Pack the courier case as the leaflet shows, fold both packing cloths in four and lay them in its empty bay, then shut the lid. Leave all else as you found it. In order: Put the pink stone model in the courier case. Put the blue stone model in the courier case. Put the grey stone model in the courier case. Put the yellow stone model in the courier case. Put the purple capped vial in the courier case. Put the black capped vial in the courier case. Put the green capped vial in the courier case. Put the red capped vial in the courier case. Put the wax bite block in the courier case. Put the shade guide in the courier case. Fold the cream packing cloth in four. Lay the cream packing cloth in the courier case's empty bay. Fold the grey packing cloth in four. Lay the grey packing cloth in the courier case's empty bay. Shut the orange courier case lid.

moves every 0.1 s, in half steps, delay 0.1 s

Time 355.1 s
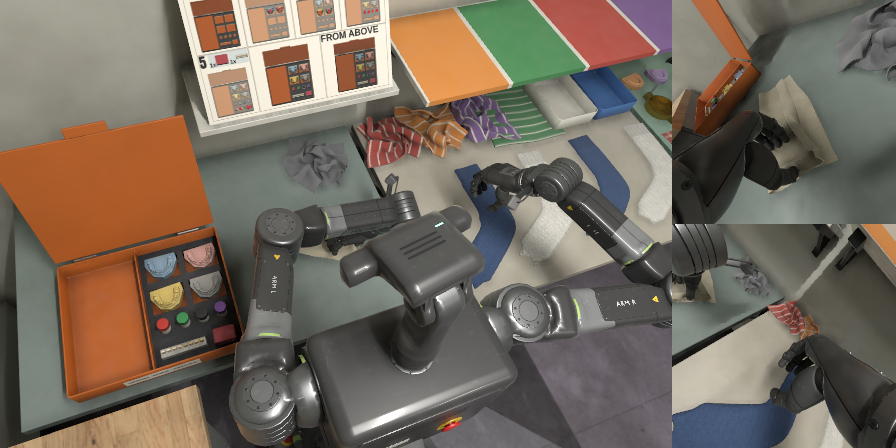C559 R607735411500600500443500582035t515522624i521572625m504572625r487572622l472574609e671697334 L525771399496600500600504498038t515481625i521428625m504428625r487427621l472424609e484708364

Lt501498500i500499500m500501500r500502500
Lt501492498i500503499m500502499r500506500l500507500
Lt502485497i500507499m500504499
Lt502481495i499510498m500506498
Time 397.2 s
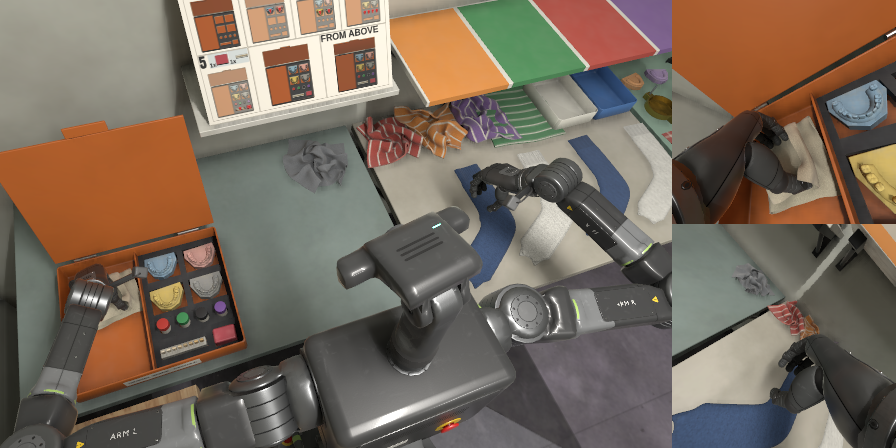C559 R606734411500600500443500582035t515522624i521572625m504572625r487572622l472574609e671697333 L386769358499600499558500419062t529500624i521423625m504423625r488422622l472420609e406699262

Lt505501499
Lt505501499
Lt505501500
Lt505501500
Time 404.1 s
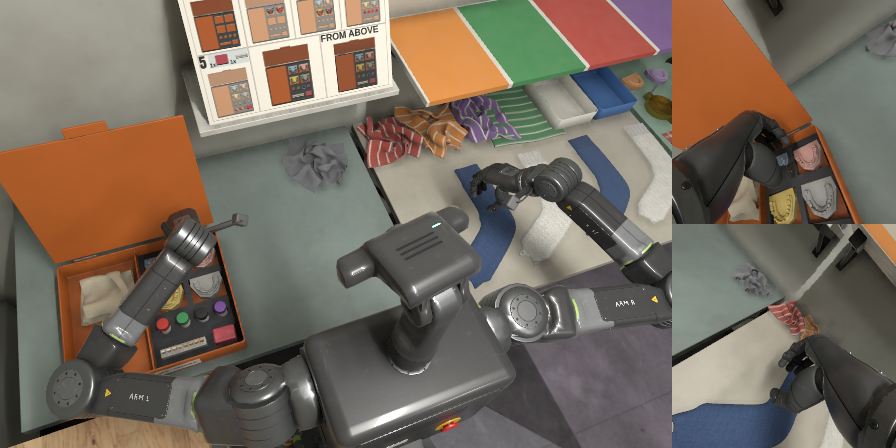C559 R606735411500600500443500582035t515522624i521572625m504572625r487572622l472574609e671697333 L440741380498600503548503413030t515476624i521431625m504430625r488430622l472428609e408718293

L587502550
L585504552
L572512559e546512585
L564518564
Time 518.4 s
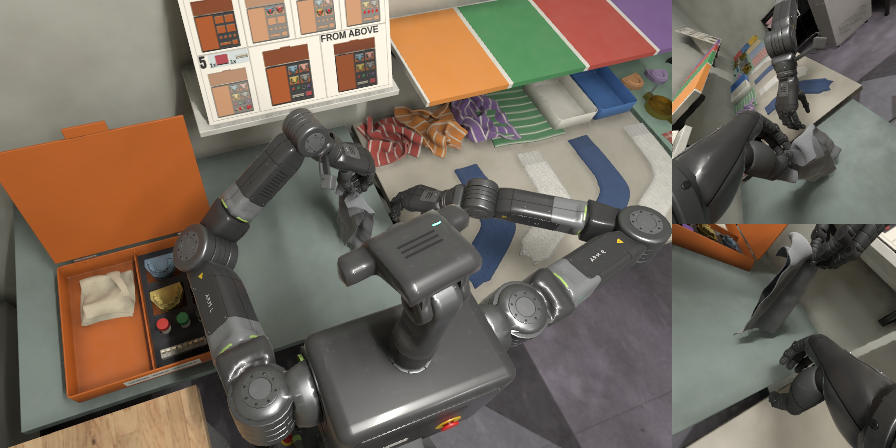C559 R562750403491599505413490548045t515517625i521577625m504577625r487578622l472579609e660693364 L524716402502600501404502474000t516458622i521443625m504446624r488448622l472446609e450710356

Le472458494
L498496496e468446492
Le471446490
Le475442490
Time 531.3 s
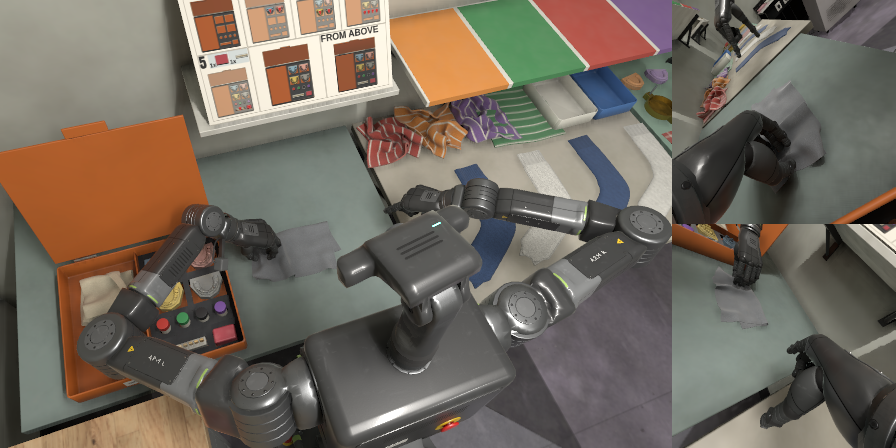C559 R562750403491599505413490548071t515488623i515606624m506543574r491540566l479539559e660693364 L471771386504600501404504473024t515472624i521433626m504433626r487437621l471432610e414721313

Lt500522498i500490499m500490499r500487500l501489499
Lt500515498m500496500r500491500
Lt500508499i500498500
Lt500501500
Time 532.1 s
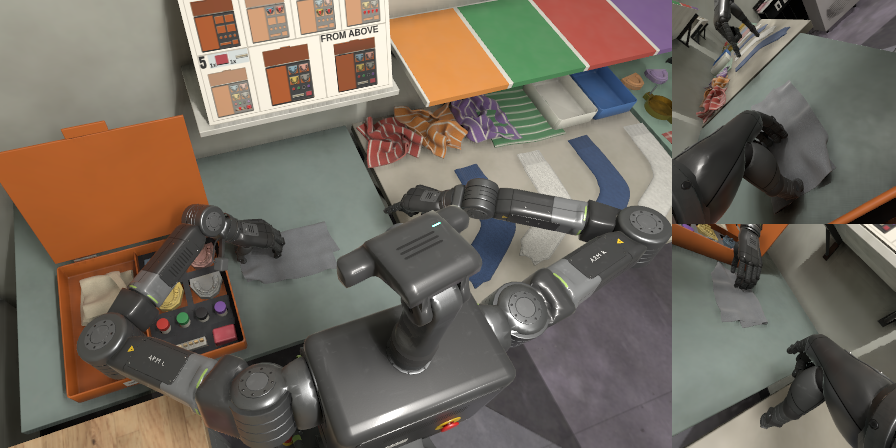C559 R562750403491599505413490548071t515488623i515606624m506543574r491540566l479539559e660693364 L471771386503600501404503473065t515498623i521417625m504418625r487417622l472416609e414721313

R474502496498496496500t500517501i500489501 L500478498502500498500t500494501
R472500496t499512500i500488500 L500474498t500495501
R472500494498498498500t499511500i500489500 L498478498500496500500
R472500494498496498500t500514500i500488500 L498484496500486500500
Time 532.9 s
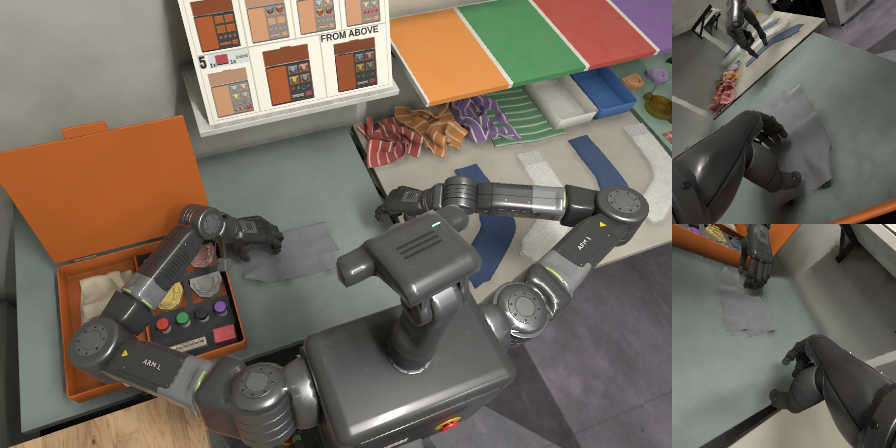C559 R552751402495600502410495544024t515522624i515578625m506543574r491540566l479539559e652692376 L471766385503600502408504461056t515489625i521417625m504418625r487417622l472416609e411718309

R474500492t500502500i500495500 L501496492498478500500
R474502494500496498500t500499500 L501496492498478500500
R474506494500496498500t500506499i500495499m500501499 L500494494500478500500
R476504494500496498500t500501500i500498500m500501500 L498496494500478500500
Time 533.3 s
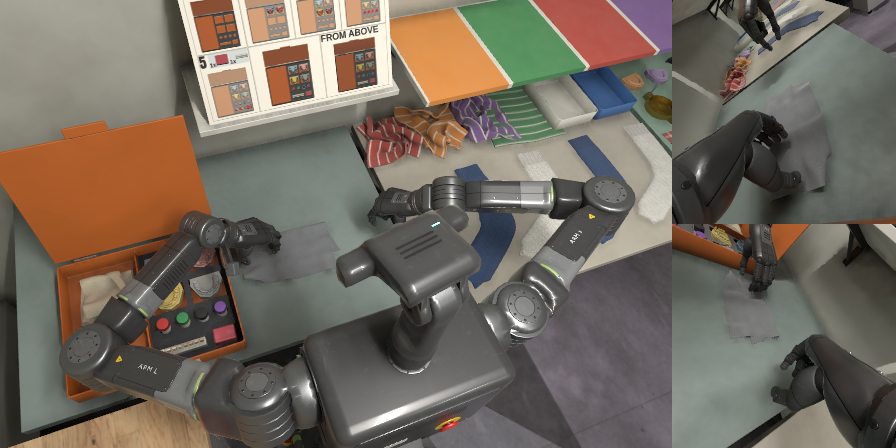C559 R546752400497600501409497542017t515525624i515570626m506543574r491540566l479539559e647692381 L471765383503600501416503446056t515489625i521417625m504418625r487417622l472416609e410717305

R478504495t500505499i500494499 L501496492500478500500
R478506497500496500500t500499500i499500500 L501496492500480502500
R478506497 L501496492500480502500
R478506495500496500500 L499496492500478500500
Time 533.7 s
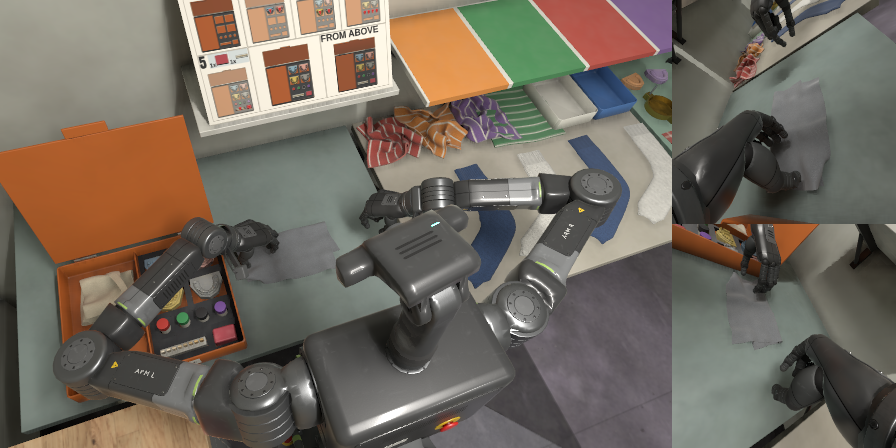C559 R541753400498600501408498539012t515528624i515566625m506544574r491540566l479539559e642692385 L471765382502600502425503433056t515489625i521417625m504418625r487417622l472416609e409716302

R480506495500496500500 L499498492500478500500
R478504495500496502500 L501498492500478500500
R478504497500496502500 L501496492500478500500
R478506497502496500500 L501494492500478500500
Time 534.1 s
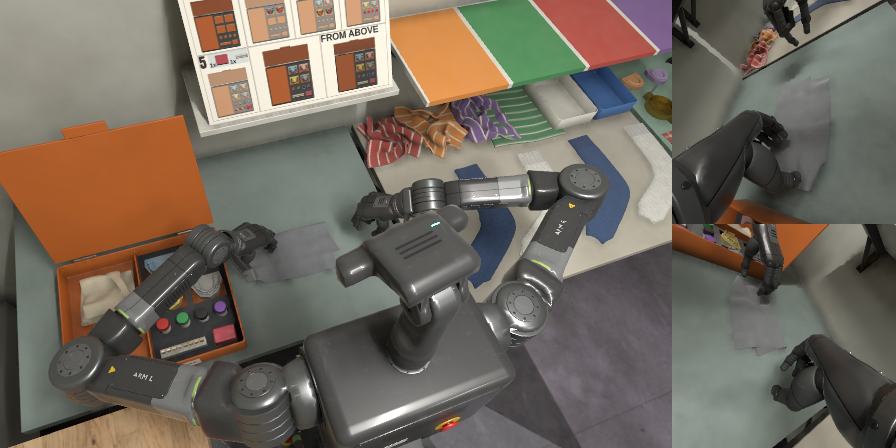C559 R536755399497600501407497537014t515527624i515568625m506544574r491540566l479539559e638693389 L471765381502600502437502422056t515489625i521417625m504418625r487417622l472416609e408715299

R478506497502496500500e473496516 L501496492500478502500
R476506494500496500500e475496516 L500496494498478502500
R478504497 L498496494498480500500
R478504497500496500500 L499496492500480500500
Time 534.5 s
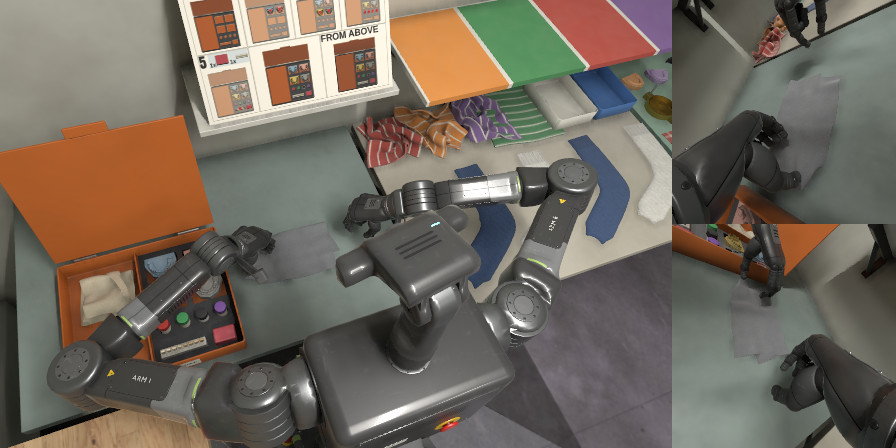C559 R531757398497600501406497534014t515527624i515568625m506544574r491540566l479539559e632693392 L471764380501600501451501413056t515489625i521417625m504418625r487417622l472416609e408716298

R480504497 L499496492500478500500
R478506497500496500500 L501496492500478502500
R478506497500496500500 L500496494500478502500
R480506497500496500500 L502496494500478500500
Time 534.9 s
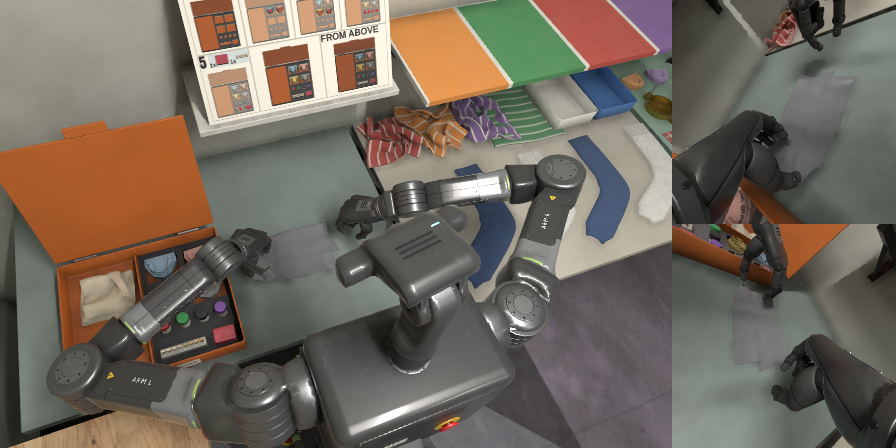C559 R526758398498600501405498531014t515527624i515568625m506544574r491540566l479539559e628694395 L470763378501600501465501406056t515489625i521417625m504418625r487417622l472416609e408716297

R478506495500496502500 L501496492498478500500
R478506495500496502500 L501496492498478500500
R478504495500496500500 L500494494500478502500e501502508
R480504497 L500496494500480502500
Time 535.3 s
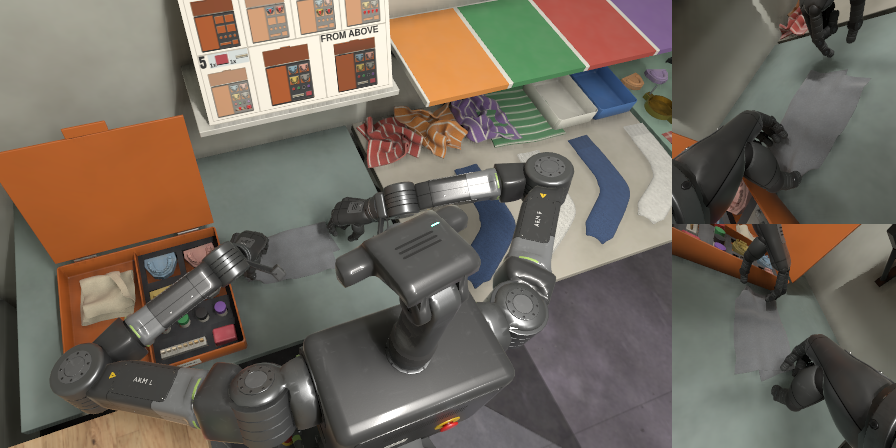C559 R522760397497600500404497529014t515527624i515568625m506544574r491540566l479539559e623695397 L470763377501600500481500402056t515489625i521417625m504418625r487417622l472416609e408718297

R478504495500496500500 L500496494500480502500
R478506495 L501496492500478500500
R482504497502496500500 L503496492500482500500
L500498496
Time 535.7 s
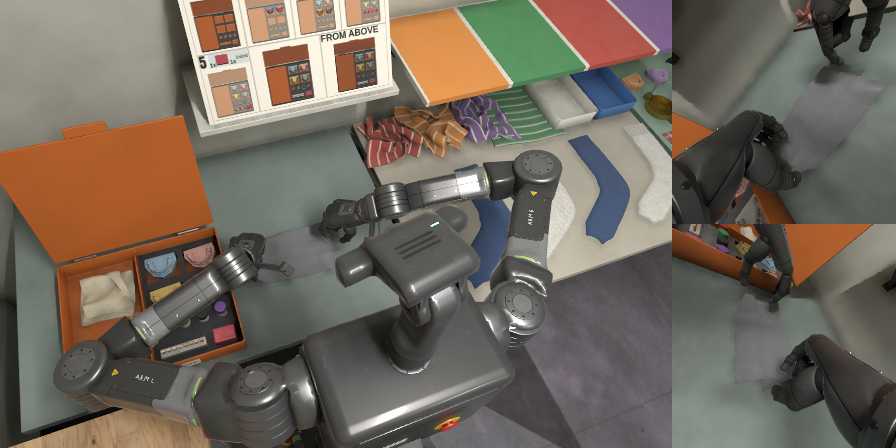C559 R517761396498600500404498526014t515527624i515568625m506544574r491540566l479539559e618696399 L470762376500600500497500400056t515489625i521417625m504418625r487417622l472416609e409719299

R500498498
R502498498
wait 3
R502498498
hold
hold
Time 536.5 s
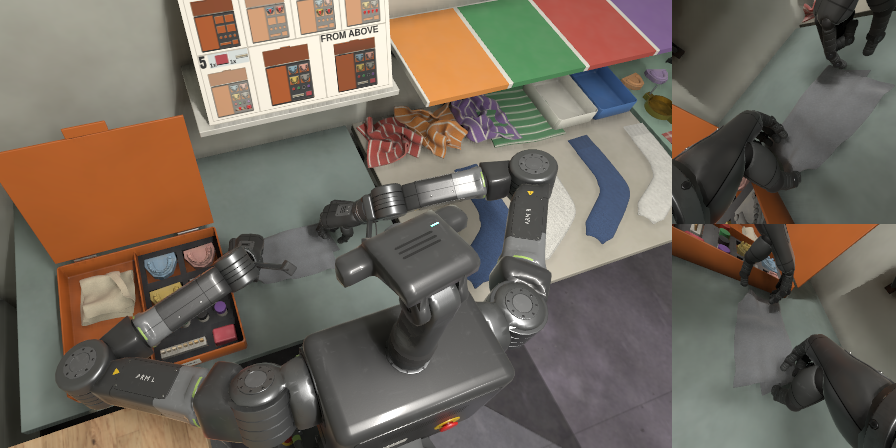C559 R516762396498600501403497525014t515527624i515568625m506544574r491540566l479539559e617696399 L470762376500600500501500400056t515489625i521417625m504418625r487417622l472416609e409719299

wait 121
R500504498500500502500 L502504498502500500500t500499500i500502500m500502500r500502500l500504500
R498512500500500504500 L500512496504500500500t500493500i500508500m500508500r500508500l500507500
R498516502 L500516494506500500500t500489500i500512500m500511500r500511500
R498516500502500502500 L500514494508500501500t500497500i500502500m500501500r500506500l500504500
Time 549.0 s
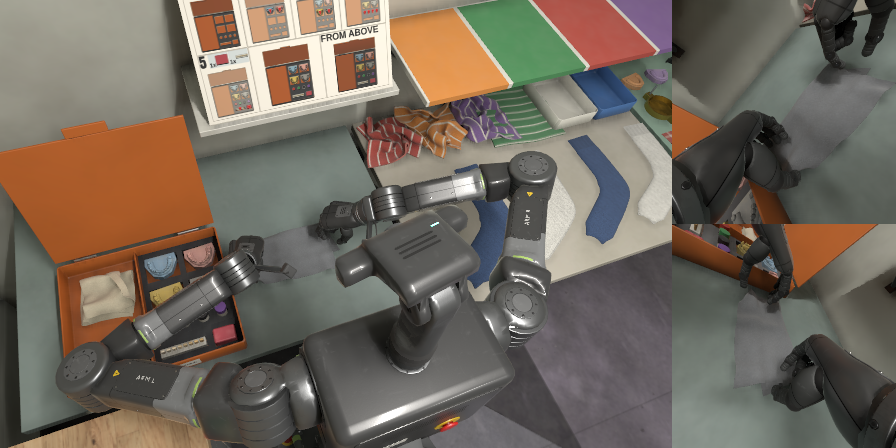C559 R515763396496600501403496525014t515527624i515568625m506544574r491540566l479539559e617698399 L470764376500600502501502400048t515486625i521422626m504422625r487421622l472421609e409720298

R496516500502500504500 L500514494506500500500t500490498i500504499m500502499r500505500l500505500
R498514498 L502514496506500500500t500498500i500503500m500503500
R500508498 Lt500497500i500503500m500502500
L502502498t500493499i500506500m500503500
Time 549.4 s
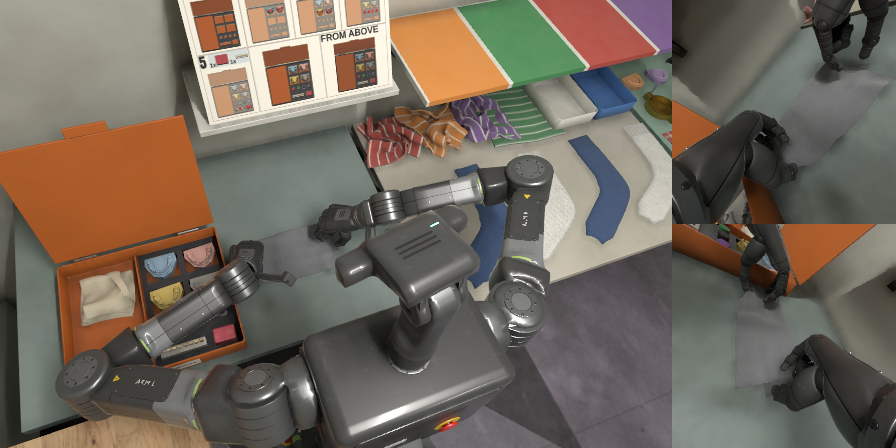C559 R515767397494600501403494525014t515527624i515568625m506544574r491540566l479539559e617701399 L470768375499600506501506400035t515477624i521428625m504427625r487428622l472426609e409722295

Lt500499500i500501500m500501500
Lt500493498i500504499m500503499r500503500l500504500
Lt500503501i500498500m500501500r500500499l500500501
Lr500499500
Ll500498500
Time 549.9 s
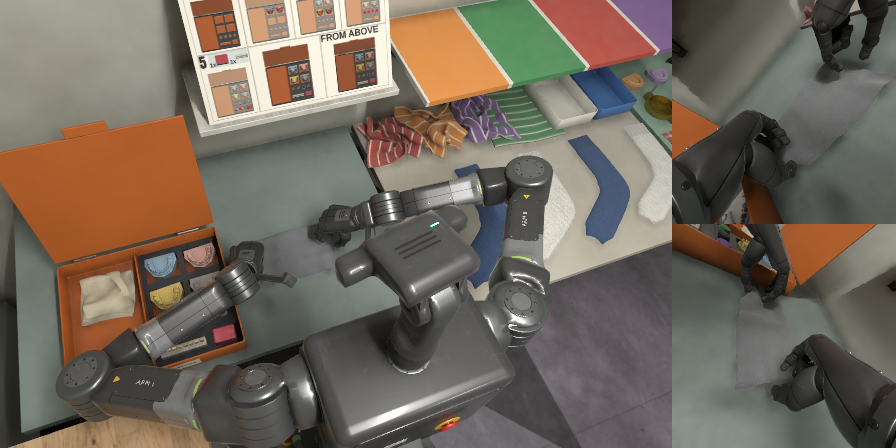C559 R515767396494600501403494525014t515527624i515568625m506544574r491540566l479539559e617701399 L470768375499600507501507400029t515474624i521431625m504430625r487430621l472428609e409722295

Lr500499500
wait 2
R502500500 L502502496
R500502500 L502506494
R500504500 L500508494
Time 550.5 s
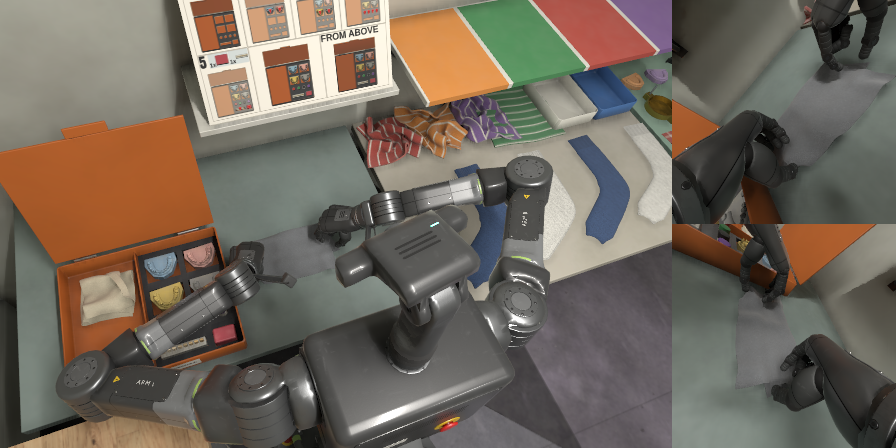C559 R515767397494600501403494525014t515527624i515568625m506544574r491540566l479539559e617701399 L470768375499600507501507400032t515477625i521429625m504429625r487428621l472427609e409722295

R500504498 L500506494
R502504498 L498504500
R502504500 L498500506
R502506500 L497498510
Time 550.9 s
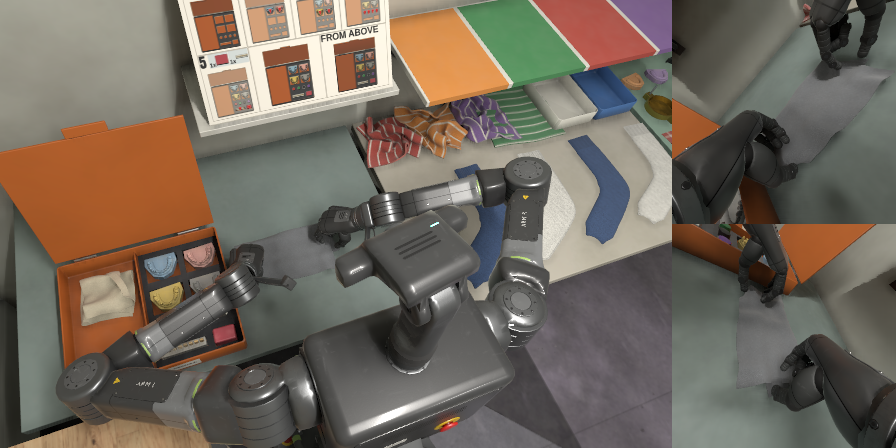C559 R515769396494600501403494525014t515527624i515568625m506544574r491540566l479539559e616702399 L470770374499600507501507400033t515477625i521429625m504429625r487428621l472427609e409723294

R502506500 L497496510
R500504500 L497496510
R500504500 L497498510
R502504498 L499498510
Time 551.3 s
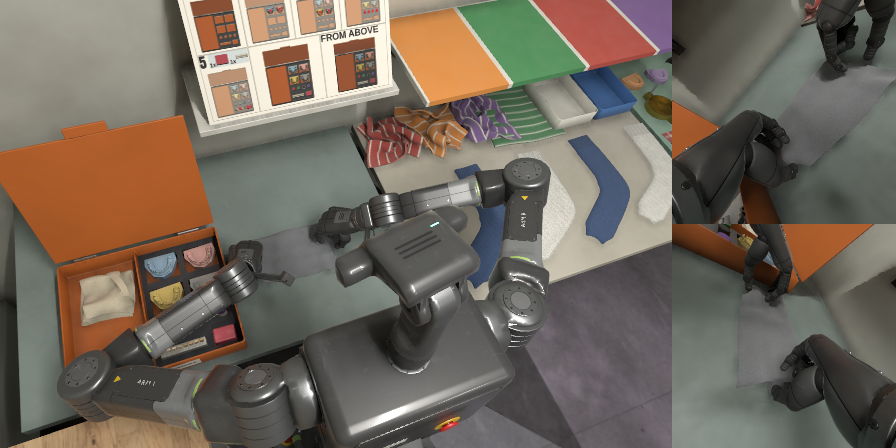C559 R514770397494600501403494525014t515527624i515568625m506544574r491540566l479539559e616703399 L469770377499600507501507400033t515477625i521429625m504429625r487428621l472426609e410723295

R502504498 L497498508
L498498506
hold
hold
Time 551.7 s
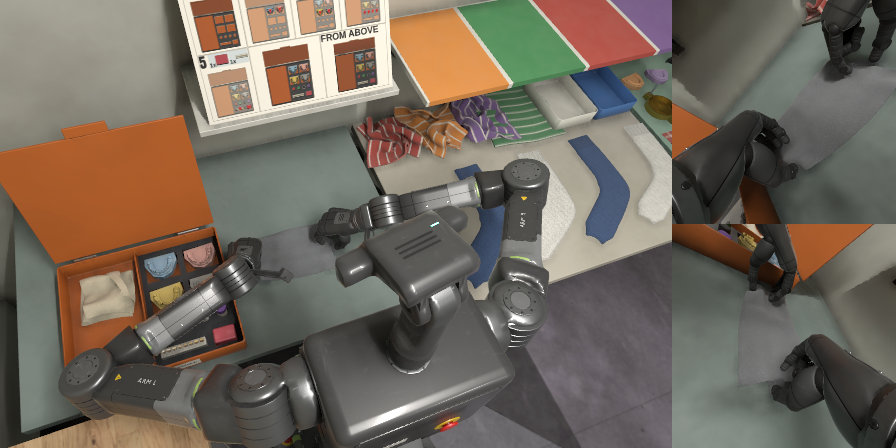C559 R515771397494600501403494525014t515527624i515568625m506544574r491540566l479539559e616703399 L468770379499600507501507400033t515477625i521429625m504429625r487428621l472426609e410723296

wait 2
L502500498498500500500
Rt500499501 L502500498494500500500
L500500500492500499500
L500500500492500499500
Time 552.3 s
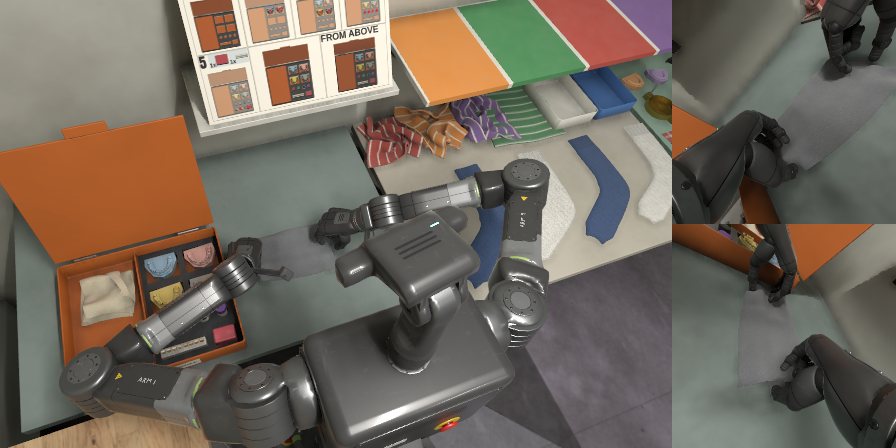C559 R514771397494600501403494525014t515526624i515568625m506544574r491540566l479539559e616703399 L468770378500600504501504400033t515477625i521429625m504429625r487428621l472426609e410723297

L500502500492500499500
L502502500494500502500
Rt501499500 L502500498496500502500
L502498498498500500500
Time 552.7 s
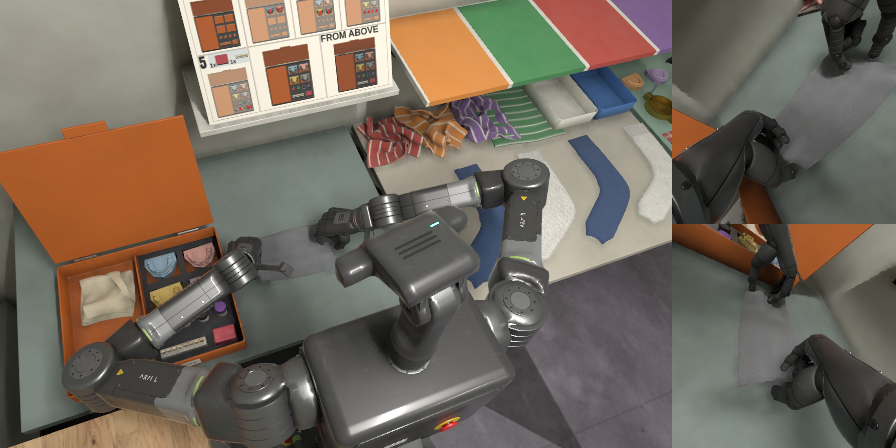C559 R514771397494600501403494525014t515527625i515568625m506544574r491540566l479539559e616703399 L468771378500600499501499400033t515477625i521429625m504429625r487428621l472426609e410723299

hold
hold
Lt500496500i500502500m500502500r500502500l501503500
Rt500499500 Lt500495500i500504500m500505500r500504500l501506500
L500498500i500504500
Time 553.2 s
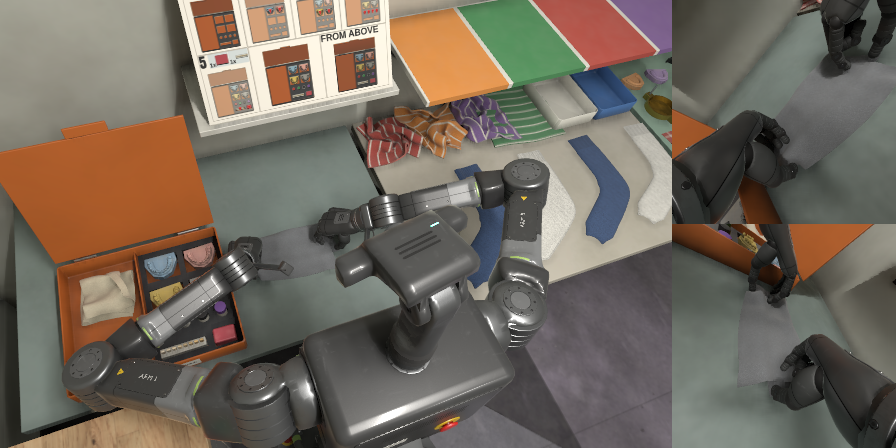C559 R514771397494600501403494525014t515526625i515568625m506544574r491540566l479539559e616703399 L468771378500600498501498400030t515475625i521430625m504430625r487429621l472428609e410723299

Li501500500m499500500r500505500l500505500
Lt500491498i500503500m500501500r500506500l500504500
Lt501484495i500507498m500503499
L500498500t501481494i499510498m501505499
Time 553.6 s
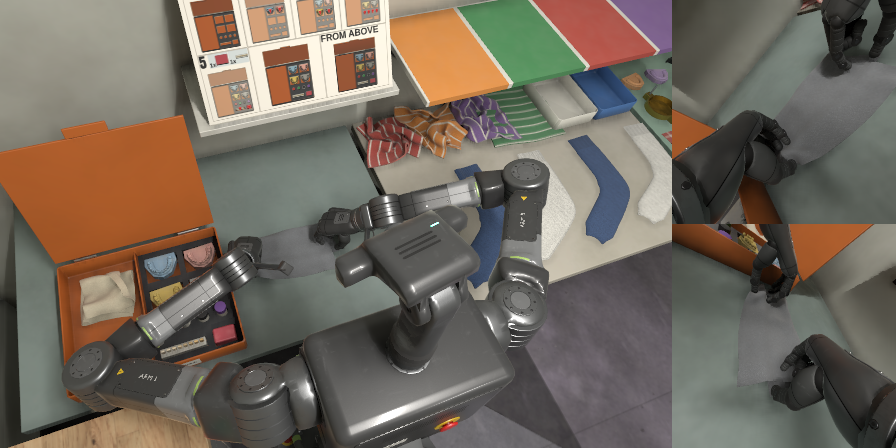C559 R514771397494600501403494525014t515526624i515568625m506544574r491540566l479539559e616703399 L468771378500600498501498400020t515469624i521433625m504433625r487436621l473434609e410723299

Lt501488496m500504499r500502500l500502500e498492504
Lt500498500i500502500
Lt499504502i500499500r500503500l500502500
Rt500499500 Lt499506503i500499501l500502500
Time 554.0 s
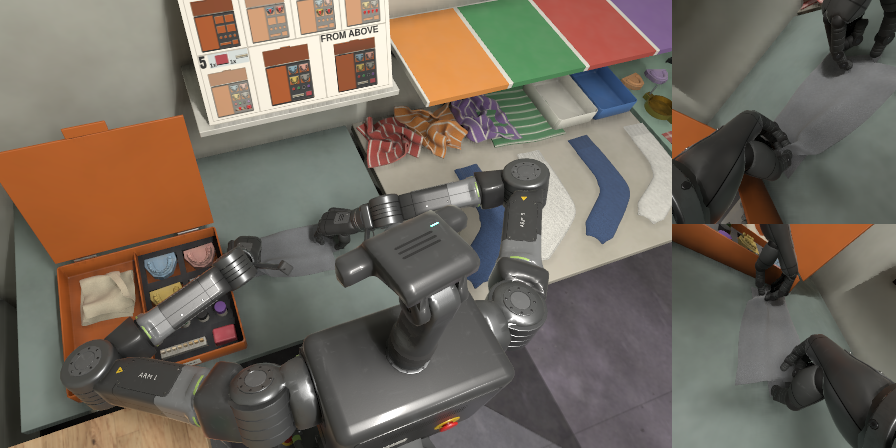C559 R515771397494600501403494525014t515526624i515568625m506544574r491540566l479539559e616703399 L468771379500600498501498400002t516456620i521440624m504437624r487438621l473437609e410722300

Lt499506503i500498501m500500501l500502500
Lt500505502r500501500l500502500
L502498498t500503501r500502500l500502500
Lm500501500l500502500
Lt500501500
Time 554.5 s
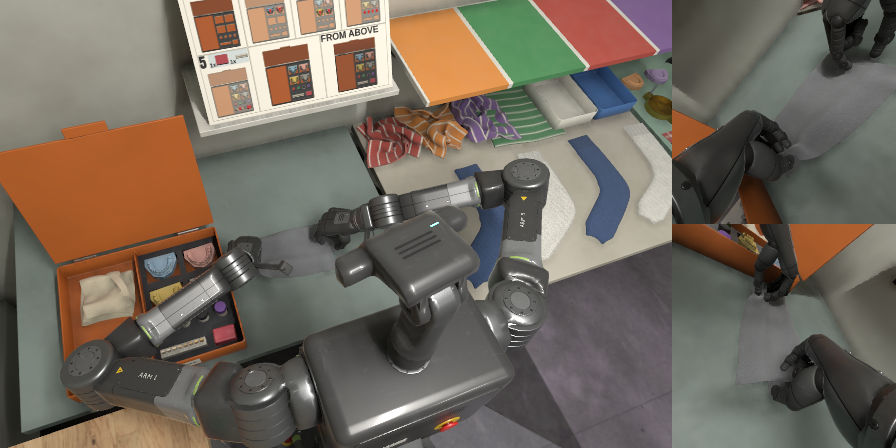C559 R514771397494600501403494525015t515526624i515568625m506544574r491540566l479539559e616703399 L468771379500600498501498400010t515463624i521439625m504437625r487441621l473440609e410722300

Lt500501500
hold
Lt500501500
L502498498502500500500
L502498498506500500500
L502498498508500501500
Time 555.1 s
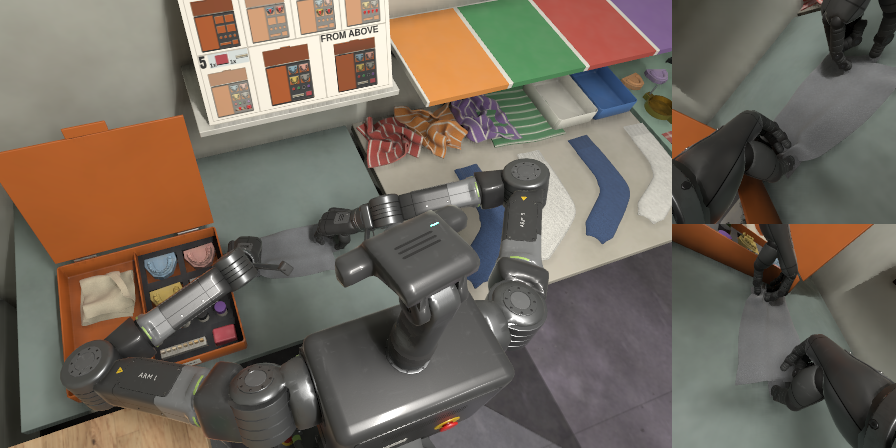C559 R515771397494600501403494525015t515526624i515568625m506544574r491540566l479539559e616703399 L468771379500600499501499400011t515465624i521438625m504438625r487442621l473441609e410722300

L502500498508500501500
L502500498508500501500t500501500
L500500498508500501500
L500500496508500501500
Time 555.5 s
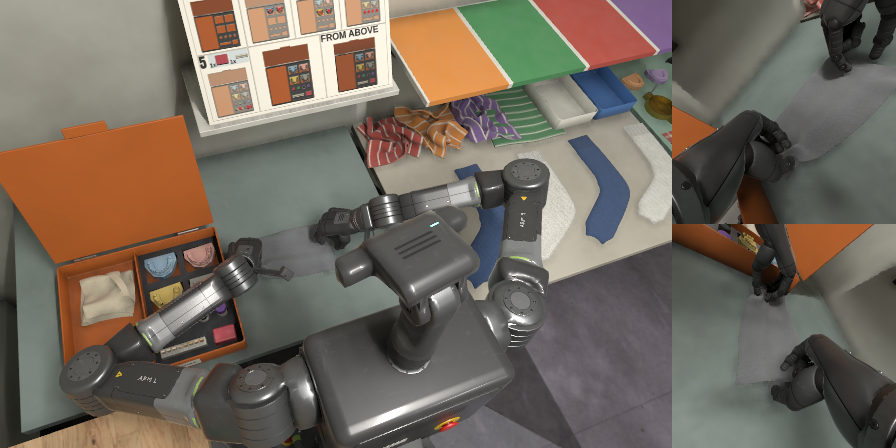C559 R514771397494600501403494525015t515526624i515568625m506544574r491540566l479539559e616703399 L468771379500600505501505400012t515465624i521438625m504438625r487442621l473441609e410723298

L500500496508500501500
Rt499500500 L500500498508500499500
Lt500501501
hold
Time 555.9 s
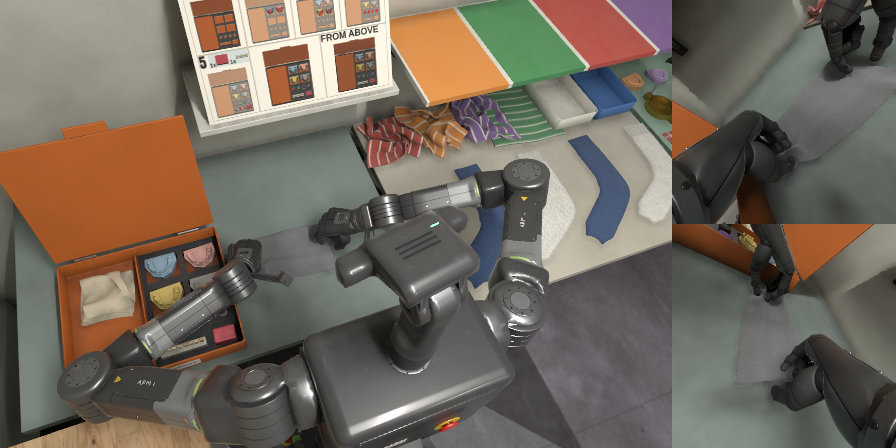C559 R515771397494600501403494525015t515526624i515568625m506544574r491540566l479539559e616703399 L468771379500599511501511401012t515465623i521438625m504438625r487442621l473441609e410723295

hold
hold
R500500502500516500500t500495500i500504500 L500502502498498502500i500499500m500499500l500499500
R500500506500530500500 L499502508496498502500t500504500i500497500m500497500r500496501l500495500
R500500506500536498500t501494500 L501502510496498500500t500507500i500495500m500496500r500492500l500491500
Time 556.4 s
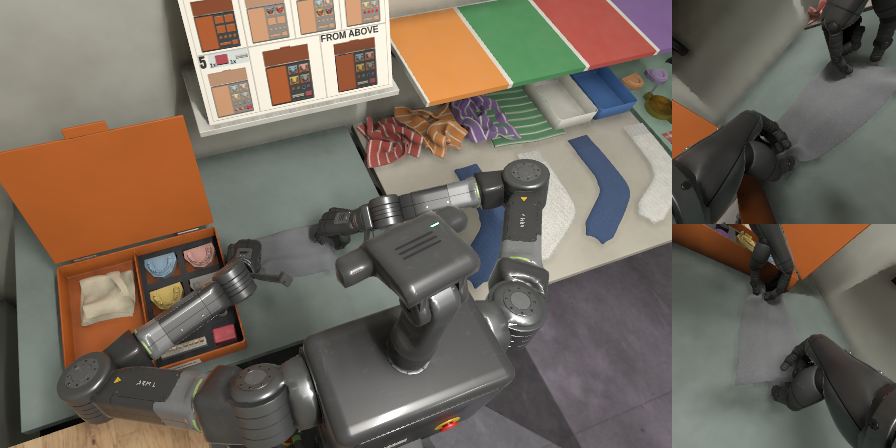C559 R515771397495600501405494529015t514526624i515568625m506544574r491540566l479539559e616705399 L468771379500599510501510401012t515465624i521438625m504438625r487442621l473440609e410723295

R500500506500536498500 L501502510496498500500t500508500m500496500r500491500l500491500
R500500504500524500500t501496500 L502502506t500507501i500497501
Lt500506501
Rt501499500
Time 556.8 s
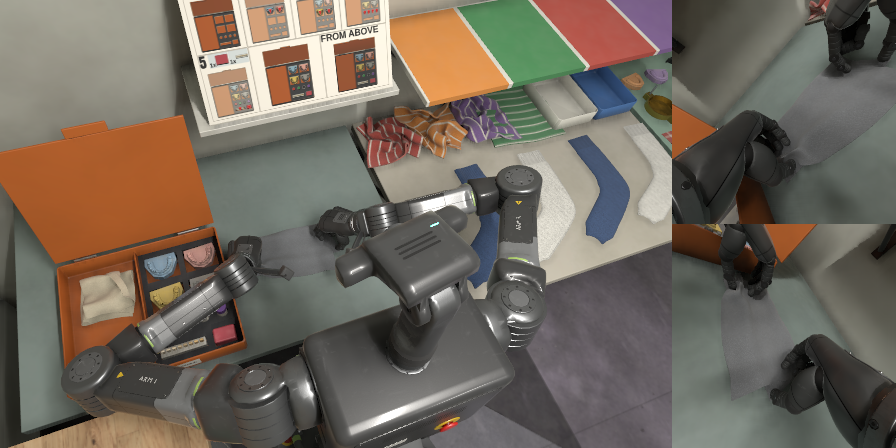C559 R514771398496600502414495550022t515521624i515571625m506544574r491540566l479539559e614709399 L468771381500600508503508400022t515471624i521433625m504434625r487434621l472431609e410724298

Rt501505499i501495499 Lt500505501
Rt501509499i501492499m500500499r499500499l500500499 Lt500507501i500498500m500497501r500497500l500498500
R500498502500510500500t501506499i501496499 L500504500500498500500t500508501l500497500
R498498506500520500500t500497501i500504501l500499500 L500504500500496500500
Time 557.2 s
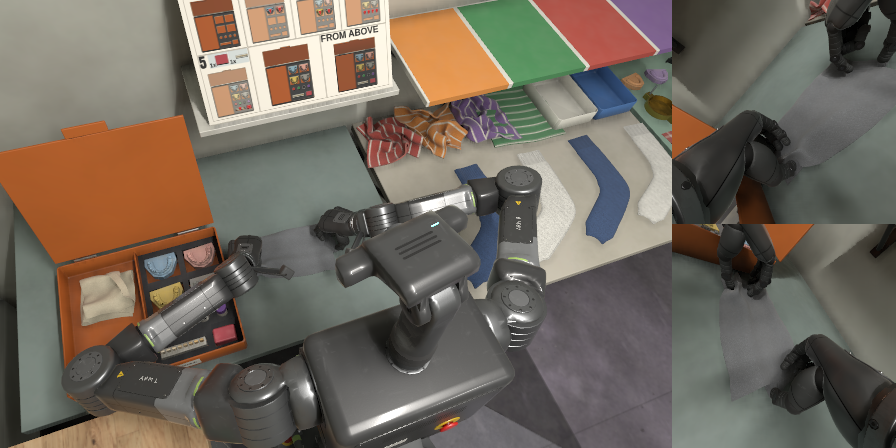C559 R515771398496600502414495551017t515524623i516568625m506544574r490540566l479539559e614709399 L468771381500600508503508400025t515473624i521433626m504433625r487432621l472430609e410724298

R497498508500524500500t499491501i499510501m500500501r500500501 L500504500500494500500t501507501m500499500l500499500
R497498508500524498500t499491501i499510501l500500501e482502505
R500498504500516498500t499492501 L500504498500498500500t501506500
Rt500494501 L500506498
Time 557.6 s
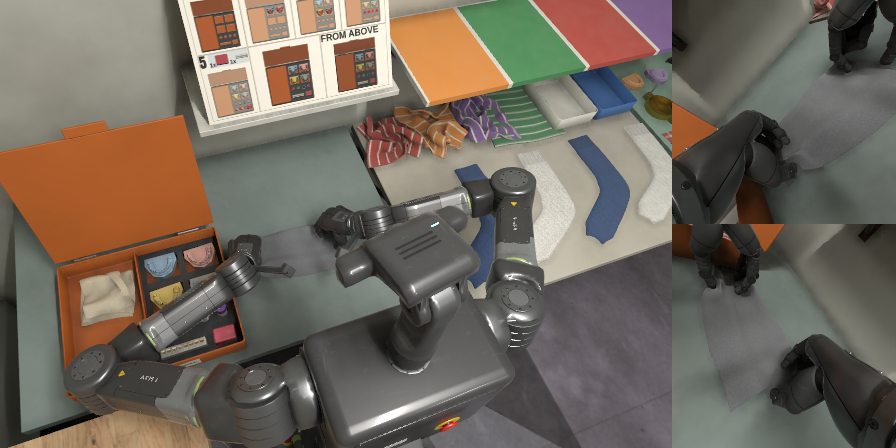C559 R514771400497600502423496564024t515520624i516574625m506544574r490540566l479539559e611711399 L468771381499600508506508400030t515476624i521431626m504430626r487430621l472428609e411724298

hold
Rt500497500
Lt500504501
R500500500t500496500i499502500 Lt500506501i500497500m500498500r500498500l500498500
R500500502500508500500t500492500i499506500 L502504498500498500500
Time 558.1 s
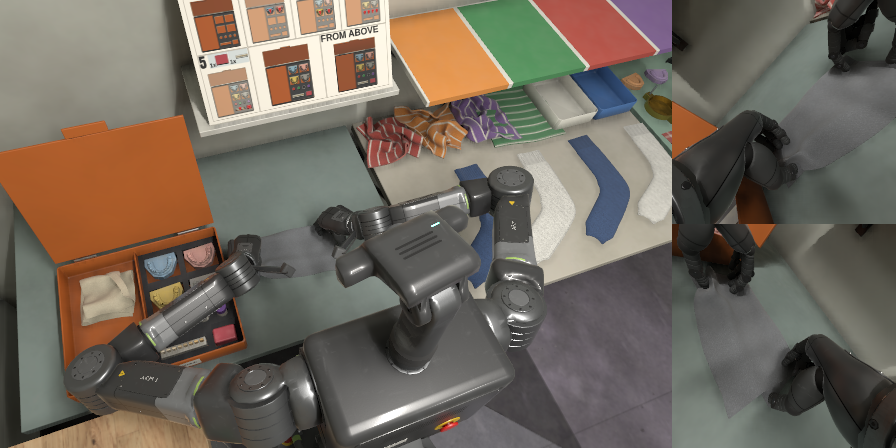C559 R514771400497600503425496566030t515515625i515577625m506544574r490540566l479539560e610711399 L468771382499600508506508401032t515477624i521431626m504430626r487430621l472428609e411724298

R500500506500514500500i500505500 L500504500500496500500t500507501r500498500l500498500
R499500508500516500500t500493499i500504500 L500504500498494500500
R500500506500516500500 L500504500498494500500
R500500504500510500500
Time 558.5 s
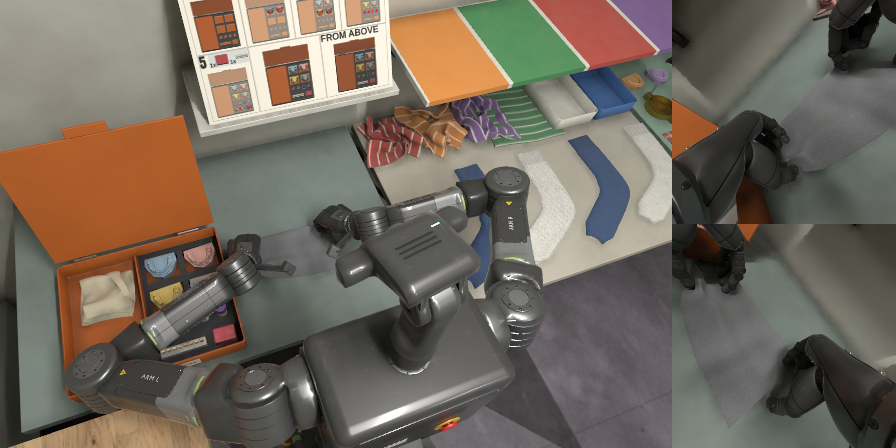C559 R514771401498600503431497573040t515508624i515582625m506544574r490540566l479539560e609712400 L468771382499600507509507401036t515480624i521428626m504428626r487428621l472426609e411725299

R500498500500504500500t500499500 Lt500504501
Rt500501500
Rt500507501i500495500 Lt500503501
Rt501514500i501489499m500500497r500500497l500500498
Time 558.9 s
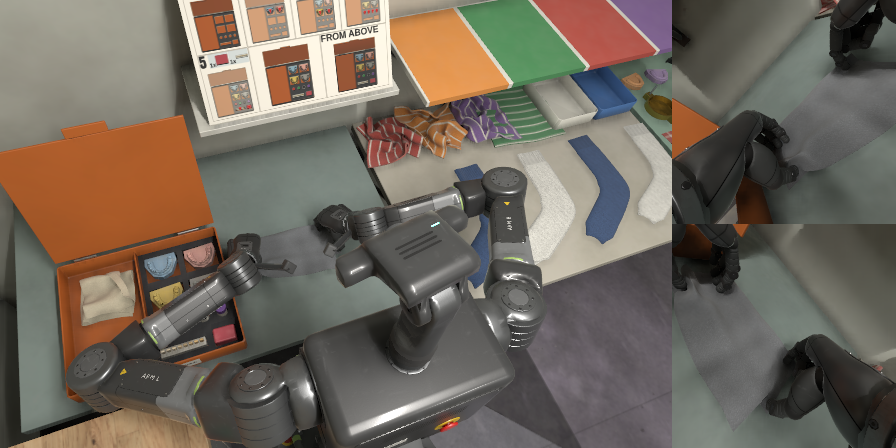C559 R514771402498600502434497575041t515507624i515582625m506544574r490540566l479539560e607712400 L468771382499600507510507401037t515480625i521428626m504428626r487428621l472426609e411725300

Rt501520499i502482498l501500497
Rt501515498i501487498m500500497r500500497 Lt500502501
Rt500510499i500491499m500500497r500500497l501501497 Lt500502500
Ri500497500m500500497r500500497
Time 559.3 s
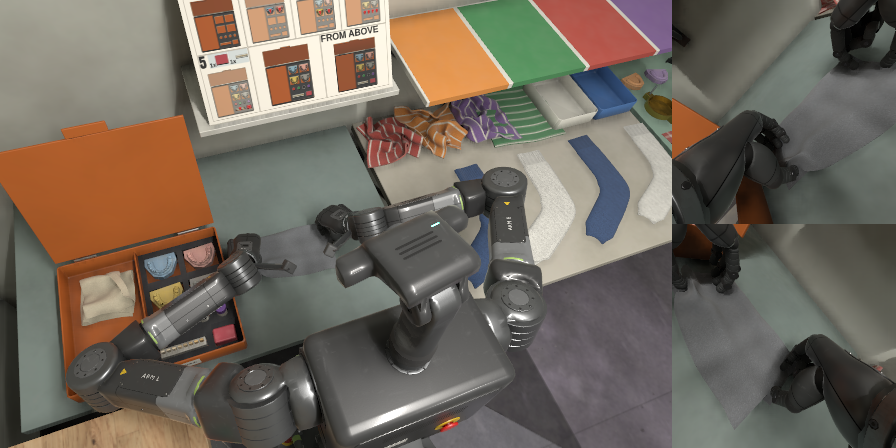C559 R514771401498600502434497575014t516526623i516566624m506544571r490540563l479539557e607712400 L468771382499600507510507401036t515480625i521428626m504428626r487428621l472426609e411725300

Rt499488502i499514502m500499503r500500502l500500502
Rt499484501i499518501m500500505r500500502l500500502 Lt500502500
Ri499516501r500499503 Lt500501500
Rt500490500r500500502l500500502
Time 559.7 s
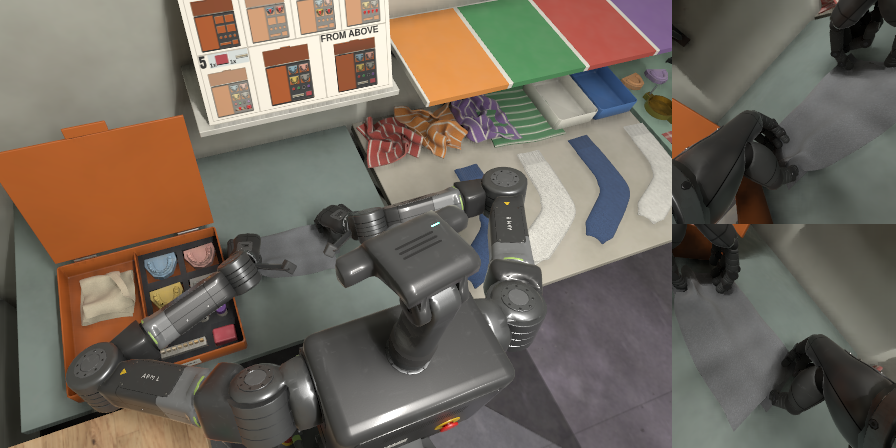C559 R514771401498600502434497575029t515517624i515579625m506543573r490540564l479540558e607712400 L468771382499600507510507401036t515480625i521428626m504428626r487428621l472426609e411725300

Rt500494500r500500502
Rt500497500
Rt500499500l500499501 Lt500501500
hold
R502500498500502500500t500496500i500504500
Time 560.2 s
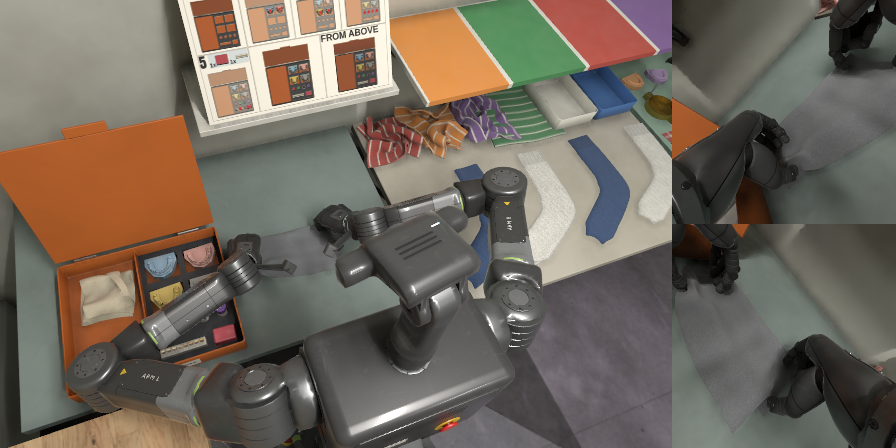C559 R514771402498600502434497575038t515510624i515582625m506544574r490540566l478539560e607712400 L468771382499600507510507401036t515479624i521428626m504428626r487428621l472426609e411725300

R504500494500508500500t500489500i500509500 Lt500500501
R505500490498514500500t500483499i500513500
R507502488498516498500t500483499
R507502490500516498500t499487499
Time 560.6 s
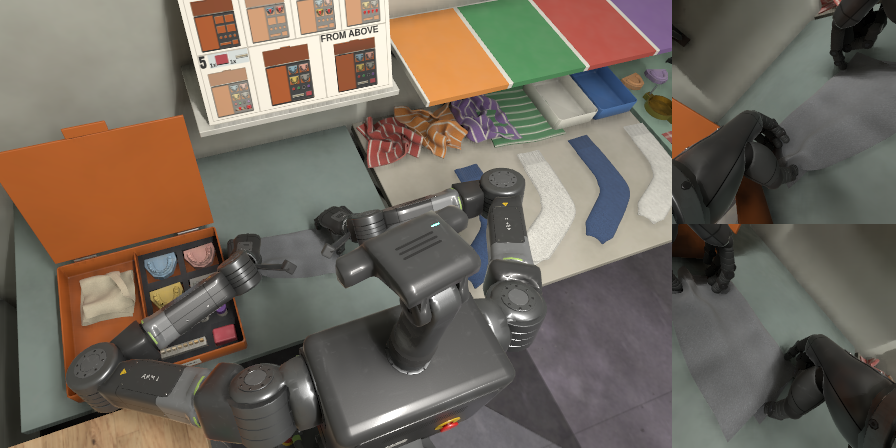C559 R514771400498600502439498579055t516499624i515593626m506544574r490540566l478539560e607713400 L468771382499600507510507401036t515479625i521428626m504428626r487428621l472426609e411725300

Rt499493499
hold
Rt499501500 Lt500500499
Rt499503500
Rt499504501
Rt499505501
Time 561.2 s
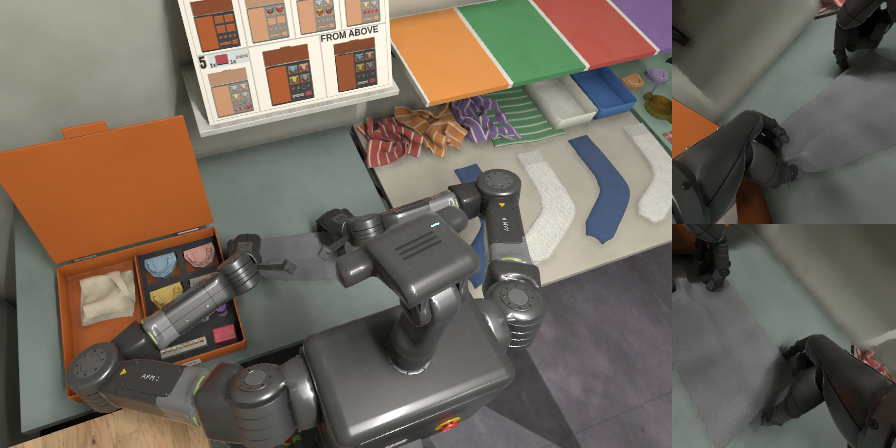C559 R515771399499600502444498583064t515491623i515596625m506544574r490540566l478539560e605714400 L468771382499600507510507401036t515479624i521428626m504428626r487428621l472426609e411725300

Rt500505501
R502500500t500505500
Rt500505500
Rt500504500 Lt501499501
Rt500504501
